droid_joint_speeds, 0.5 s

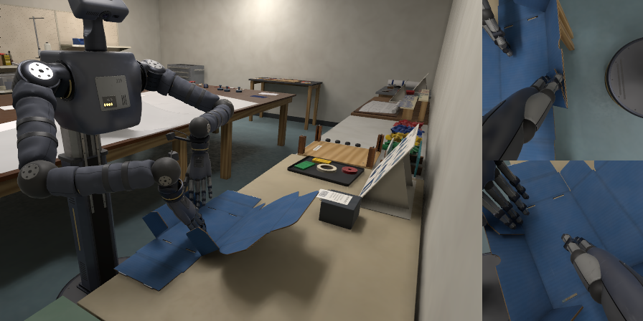R joints 44 27 -48 82 68 -89 5, 482 -119 849, -59 -4 -81, 61 63 -47, 30, tips 56 104 75, 27 143 97, 4 154 102, -18 145 98, -40 123 85. L joints 60 36 -81 112 62 -87 17, 390 116 867, -29 46 -84, -46 70 54, 27, tips 55 -104 75, 26 -144 96, 4 -147 109, -18 -145 97, -40 -123 85. Torso joints 732. Base. Camera 1071 -721 1347, -48 81 -34, 85 52 3

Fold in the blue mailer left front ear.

[0.00, 0.00, 0.00, 0.00, 0.00, 0.00, 0.00, 0.73, 0.000, 0.000, 0.000, 0.000, 0.000, 0.000, 0.000, 0.000, 0.000, 0.003, -0.005, 0.006, 0.000, 0.000, 0.000, 0.06, 0.31, 0.17, 0.10, 0.15, -0.01, 0.07, 0.71, 0.000, 0.000, 0.000, 0.000, 0.001, 0.002, 0.000, 0.000, 0.000, 0.000, 0.000, 0.000, 0.000, 0.000, 0.000, 0.001, 0.000, 0.000, 0.000]
